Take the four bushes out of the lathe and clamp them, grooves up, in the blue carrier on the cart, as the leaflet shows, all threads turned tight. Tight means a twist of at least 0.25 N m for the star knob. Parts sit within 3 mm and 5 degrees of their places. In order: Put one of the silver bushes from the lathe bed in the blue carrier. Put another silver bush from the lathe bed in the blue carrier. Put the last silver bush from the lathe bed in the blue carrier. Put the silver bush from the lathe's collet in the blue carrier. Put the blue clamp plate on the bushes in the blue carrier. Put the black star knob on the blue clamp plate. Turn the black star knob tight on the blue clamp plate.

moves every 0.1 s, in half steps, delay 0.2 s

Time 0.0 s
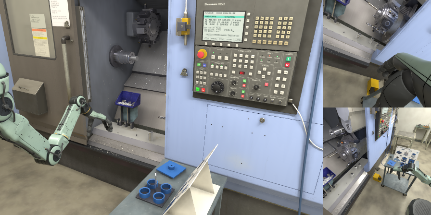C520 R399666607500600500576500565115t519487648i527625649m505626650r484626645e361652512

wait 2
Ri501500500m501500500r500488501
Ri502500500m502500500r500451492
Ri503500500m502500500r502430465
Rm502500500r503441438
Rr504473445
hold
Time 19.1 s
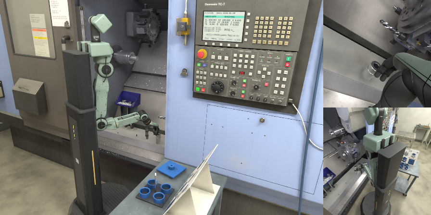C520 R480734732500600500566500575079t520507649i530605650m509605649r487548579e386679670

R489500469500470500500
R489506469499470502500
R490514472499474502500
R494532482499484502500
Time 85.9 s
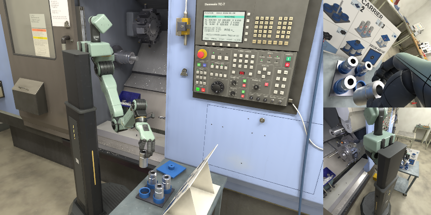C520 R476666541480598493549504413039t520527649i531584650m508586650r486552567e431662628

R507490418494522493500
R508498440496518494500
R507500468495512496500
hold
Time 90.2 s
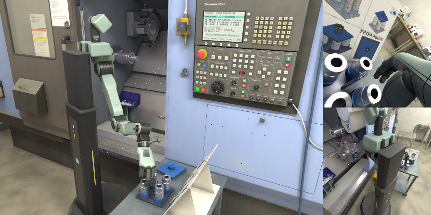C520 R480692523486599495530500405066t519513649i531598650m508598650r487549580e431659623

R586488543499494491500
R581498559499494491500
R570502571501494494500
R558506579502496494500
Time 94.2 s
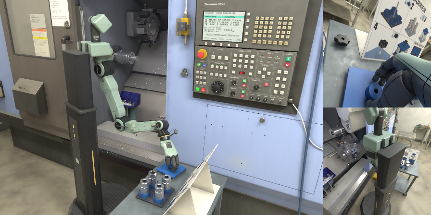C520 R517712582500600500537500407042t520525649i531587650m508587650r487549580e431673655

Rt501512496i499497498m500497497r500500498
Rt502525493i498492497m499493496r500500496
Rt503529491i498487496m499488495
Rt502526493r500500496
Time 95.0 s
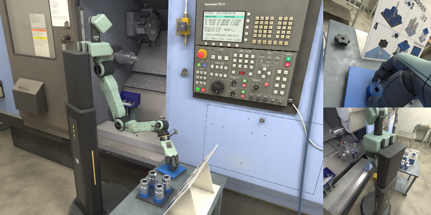C520 R517712582500600500537500407031t519531648i531581649m508581649r487549574e431673655

R487422455491482507500t503528491r500501497
R480424441490482509500
R476430429491484507500r500501497
R474438424492488503500
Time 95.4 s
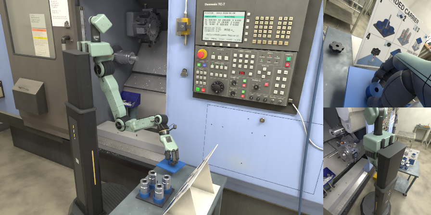C520 R515699576498600496544497410031t520531648i531581649m508580649r487550571e433671651

R470440422495492502500
R467444420497494501500
R463448419500494500500
R457454416503496497500
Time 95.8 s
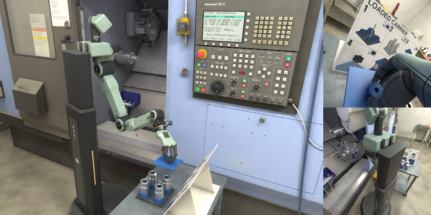C520 R509685560495599490553494415031t520531648i531581649m508580649r487551568e436667642

R456460416506498496500
R455468418509498495500
R458476421511498494500
R466484438509498495500
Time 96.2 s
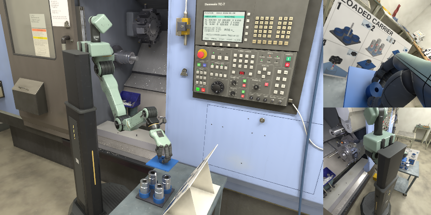C520 R500675541496600492556496417031t520531648i531581649m508580649r487551568e436660628

R475488457506498496500
R487494479
R498496495
hold
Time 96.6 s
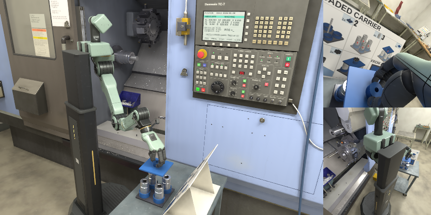C520 R493671528500600500557500418031t520531648i531581649m508580649r487551568e433653616

hold
R498498499
hold
R499510502500502500500
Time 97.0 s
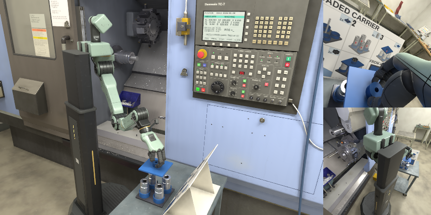C520 R493671527500600500557500418031t520531648i531581649m508580649r487551568e433653616

R498530506501504498500
R498540506499504497500
R498538504
R499534502
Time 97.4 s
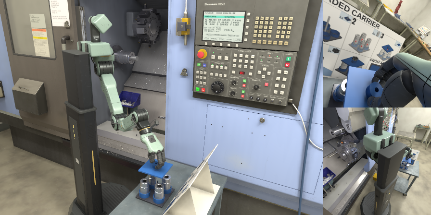C520 R492674527501600500556500417031t520531648i531581649m508580649r487551568e433654617

R500530500
R500528500
R499528502
R497528501
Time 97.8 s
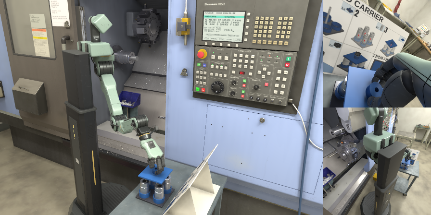C520 R492682527501600499555499417031t520531648i531581649m508580649r487551568e431657620

R497526501
R500520500
hold
hold
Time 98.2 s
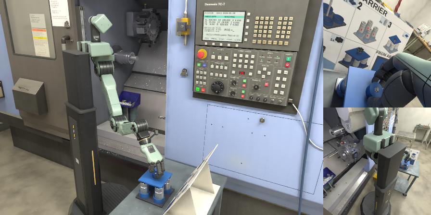C520 R492689527501600499555499417031t520531648i531581649m508580649r487551568e430658621

hold
R499502502t501514497i499492498m500493498
Rt500501500i500500501m500499500
Rt500499500i500501500m500501500
hold
Rt500500499i500500499m500500499
R500502500t500499500i500501500m500501500
Rt500495500i500505500m500505500r500500501
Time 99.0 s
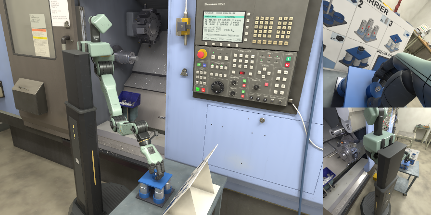C520 R492690527501600499555498417035t520529648i531583650m508582649r487551568e430659622

Rt500491500i499510500m500510500r500498505
Rt500489500i500512500m500512500r500499506
Rt500489500i500511500m500511500r500499507
Rr500499506
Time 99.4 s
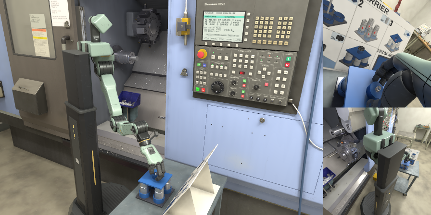C520 R492690527501600499555499417048t519522648i531590650m508590649r487550571e430659622

Rr500499505
hold
hold
R498486499500502500500r500500501
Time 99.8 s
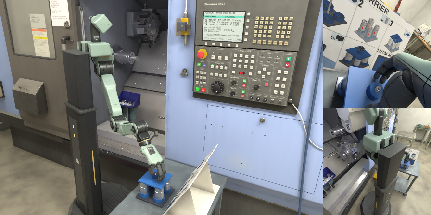C520 R492690527501600499555499417066t519514648i531599650m508598649r487548578e430659622

R500460500
R500436500
R500418500t500500501
R500420500
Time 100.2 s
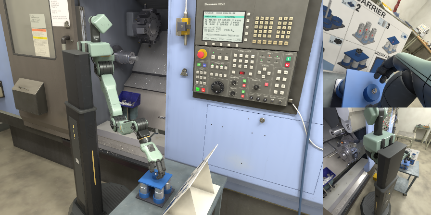C520 R492684527501600499554498416066t519513648i531599650m508598649r487548580e430658621

R499436502
R500460500
R500482500
hold
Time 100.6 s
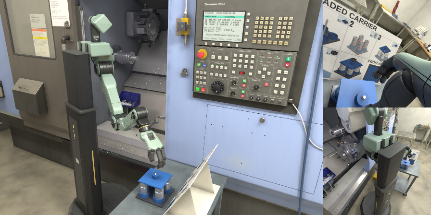C520 R492669527501600499554498416066t519513649i531599650m508598649r487548580e433654617

hold
hold
B504500495
B515500484
B529499469
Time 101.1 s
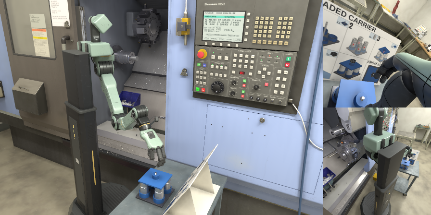C520 R492668527501600499554499416066t519513649i531599650m508598649r487548580e433653616

R505500504 B539499458
B541498455
R500500500 B537499460
B526499472
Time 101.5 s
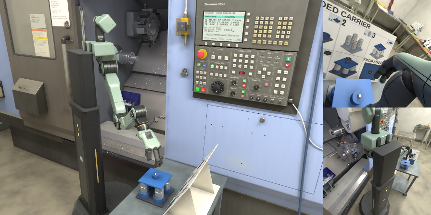C520 R489668526501600499548499412066t519513649i531599650m508598649r487548580e438653619

R497500497 B512500487
R498500499
hold
hold
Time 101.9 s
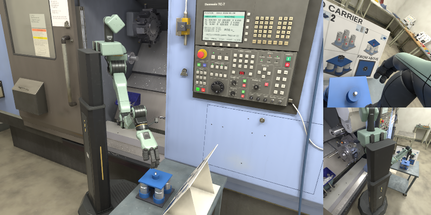C520 R486668525501600499539499408066t519513649i531599650m508598649r487548580e443653622

hold
R524506510500492500500t500498500i500502501m500502501 B500500500
R546512520502486501500t500497500i500503501m500503501
R567518531502478501500i500502500m500503500
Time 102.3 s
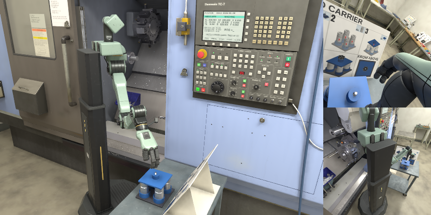C520 R486668525501600499540499408066t519513649i531599650m508598649r487548580e443653622

R584520538503472499500
R590522543503470499500
R591520546503470499500
R589520551503470499500
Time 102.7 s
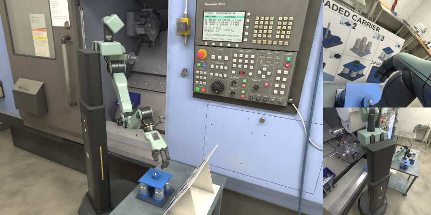C520 R500672531501600501554500416072t519511649i531601650m508601650r487548580e447653624

R587518555503468499500
R586516559502466501500
R582514561502466501500
R576512565503466499500
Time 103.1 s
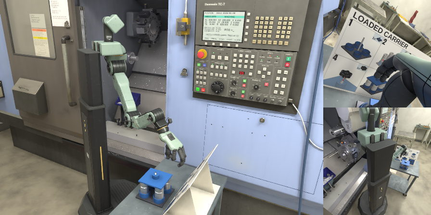C520 R520676542500600503572502431072t519511649i531601650m508602650r487548580e454652626

R572512570503464499500
R565512571501464498500
R561516572499464497500
R559524566499464497500
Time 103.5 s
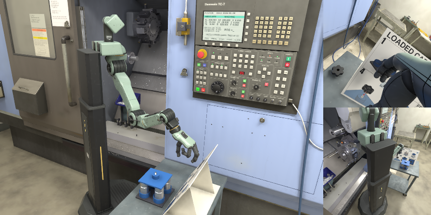C520 R537679557498600504588503453072t519511649i531601650m508602650r487548580e461651629

R558530557499464497500
R554538543499466497500
R546544530497470497500
R533542519497476497500
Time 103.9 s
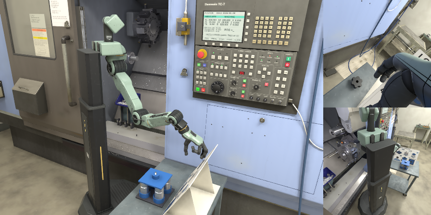C520 R550684571498600502598502479072t519511649i531601650m508602650r487548580e466651633

R522532509499484497500
R510516502499492497500
hold
hold
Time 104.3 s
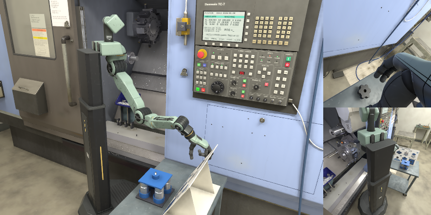C520 R559693576499600500600501498072t519511649i531601650m508602650r487548580e470648633

hold
R509520499
R519542497
R525556498
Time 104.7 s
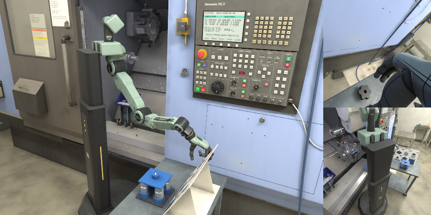C520 R559694576500600500600500499072t519511649i531601650m508602650r487548580e470648633

R527562498
R522560499
R517554501
R511544500498500499500
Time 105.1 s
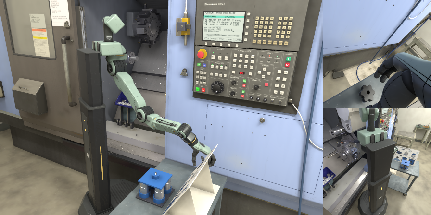C520 R564705575500600500600500499072t519511649i531601650m508602650r487548580e473644632

R503536499
R501518498
hold
hold
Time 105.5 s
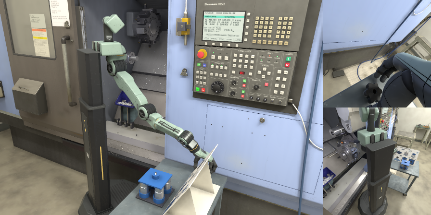C520 R566715575500600500600500499072t519511649i531601650m508602650r487548580e476640630

R499500502
Rt500501500i500498500m500498500
Rt500505500i500495500m500495500
Rt500508500i500491500m500492500
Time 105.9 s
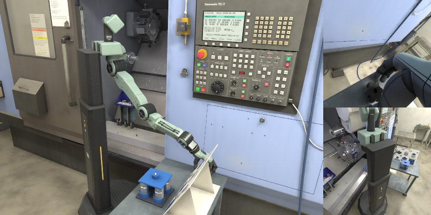C520 R566716575500600500600500499072t519511649i531601650m508602650r487548580e476640630

Rt500511500i500490500m500490500
Rt500511500i500489500m500489500
Rt500510500i500489500m500489500
Rt500510500i500489500m500489500
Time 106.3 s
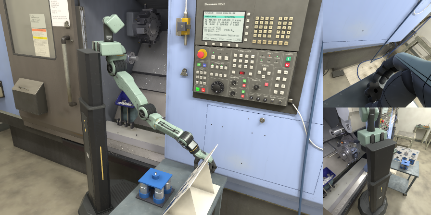C520 R566716575500600500600500499056t519518649i531593650m508594650r487548580e476640630

Rt500497500i500501500m500489500
Rt501506499i499496499m500499500
Rt502520495i498491497m500496497r500500497
Rt502527493i498488497m500495496r500500496
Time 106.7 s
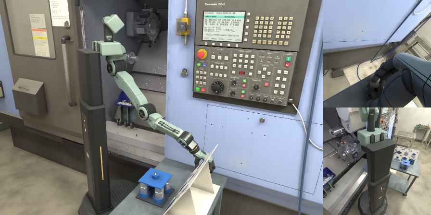C520 R566716575500600500600500499042t519523650i532586651m508581650r487548580e476640630

Rt502524495
R500494500t501523495i498485497m500490497r500500497
R497474503t501522495r500500497
R492450508503502499500r500500497
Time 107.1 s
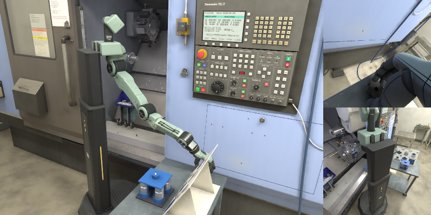C520 R566716575500600500600500499039t520526648i531587650m508583649r487548576e476640630

R482442512t502524494i499484497r500501497
R470444515505504498500t502527493i498483496m499489496r500501497
R461446514505508498500t502532491i498481495m499486495r500501497
R443446495505510498500r500501497
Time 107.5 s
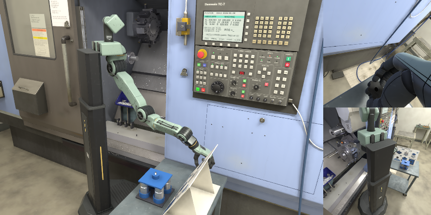C520 R564707577501600501600499498039t520526649i531586650m508582649r487549572e473646633

R425448472504512500500
R416452453504514500500i497483496r500501498
R414458441504514502500
R416466436503514503500
